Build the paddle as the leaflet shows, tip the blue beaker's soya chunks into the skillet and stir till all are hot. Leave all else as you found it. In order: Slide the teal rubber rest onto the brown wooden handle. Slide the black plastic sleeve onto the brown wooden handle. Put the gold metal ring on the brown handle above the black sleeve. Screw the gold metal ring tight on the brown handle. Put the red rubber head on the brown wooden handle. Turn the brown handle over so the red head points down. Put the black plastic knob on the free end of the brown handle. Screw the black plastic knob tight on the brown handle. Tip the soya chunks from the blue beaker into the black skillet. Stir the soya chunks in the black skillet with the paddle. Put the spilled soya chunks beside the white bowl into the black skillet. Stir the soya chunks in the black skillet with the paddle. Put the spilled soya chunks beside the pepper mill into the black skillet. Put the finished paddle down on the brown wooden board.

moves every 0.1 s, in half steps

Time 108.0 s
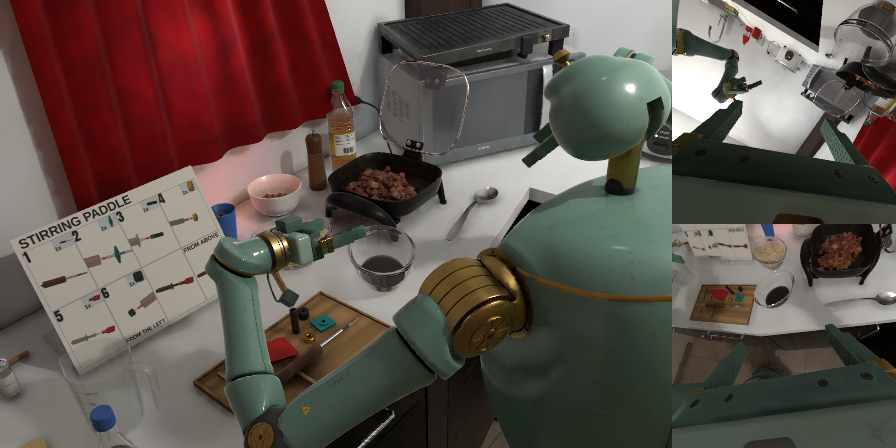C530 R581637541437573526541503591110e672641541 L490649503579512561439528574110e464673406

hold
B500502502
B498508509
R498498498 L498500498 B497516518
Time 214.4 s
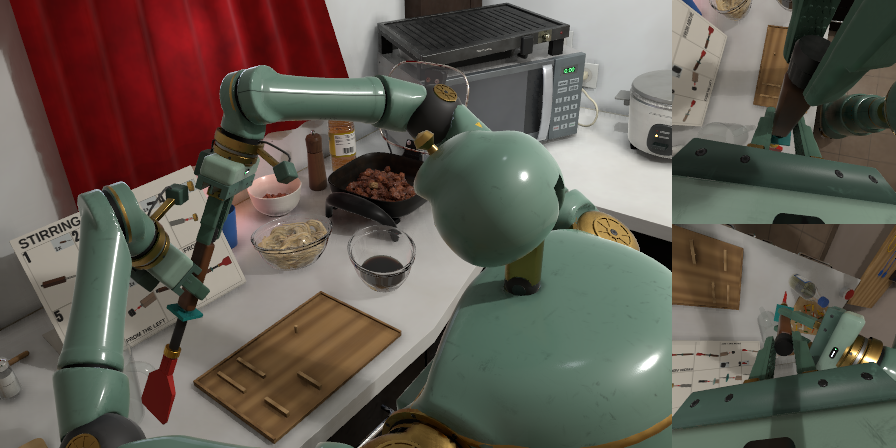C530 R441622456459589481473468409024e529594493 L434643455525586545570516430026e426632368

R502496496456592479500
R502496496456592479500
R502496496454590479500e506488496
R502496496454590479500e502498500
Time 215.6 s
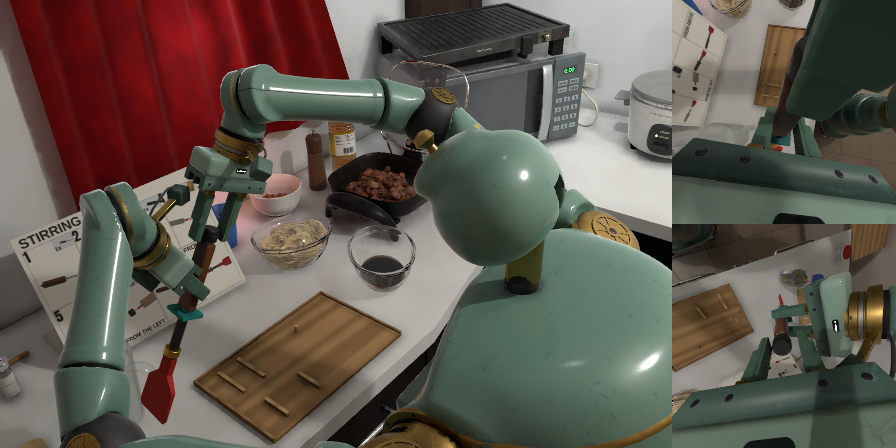C530 R441622456459589480436456437037e528596493 L434643455524586545570516430026e426632368

R502500500544408523500
R502500500544408521500
R502500500544408521500
R500500500542408523500
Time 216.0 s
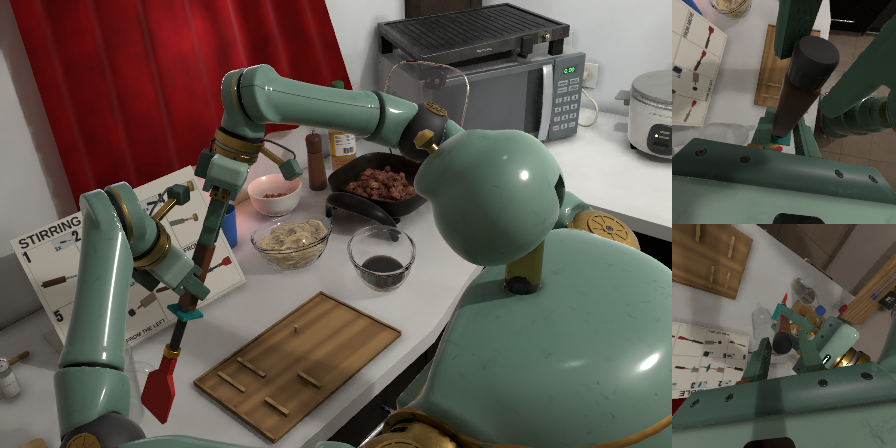C530 R441622456459589480510483402037e525602494 L434643455524586545570516430026e426632368

R500498500542410523500
R502500500544410521500
R502500498544408521500
R500500498542408521500
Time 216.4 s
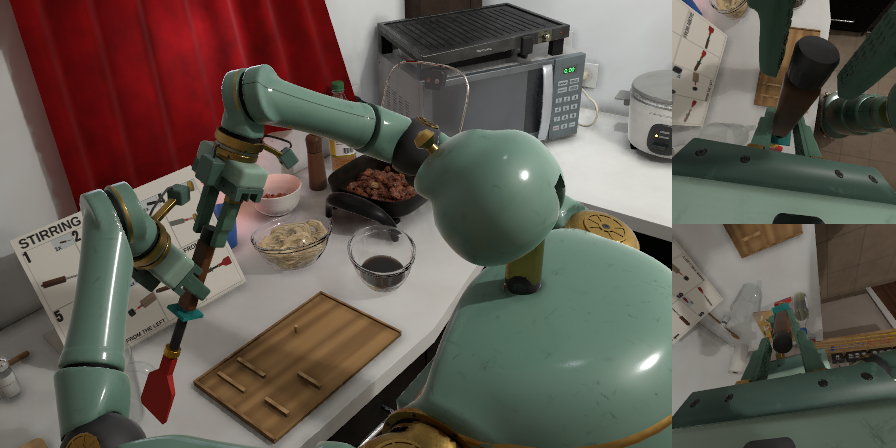C530 R441622456459589480565513425037e522608494 L434643455524586545570516430026e426632368

R500500500542408523500
R502500500542408523500
R502498500544408521500
R502498500544410521500
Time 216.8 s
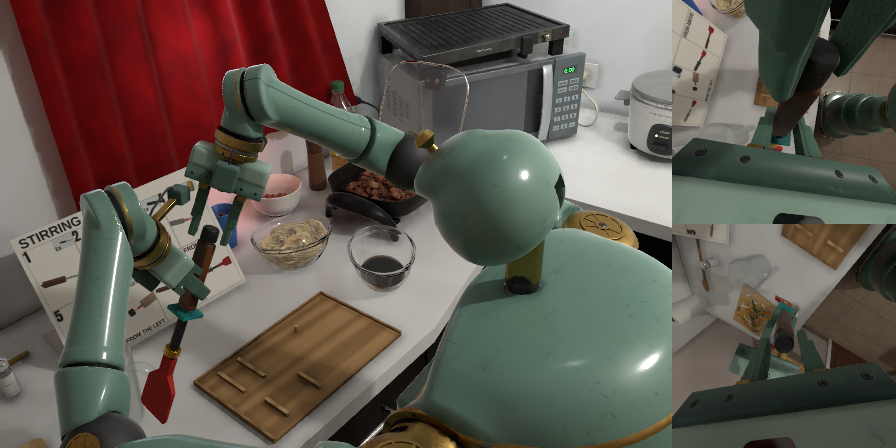C530 R441622456460589480591541501037e519614493 L434643455524586545570516430026e426632368

R502500498542410523500
R502500498542408523500
R500500500544408521500
R500500500544408521500
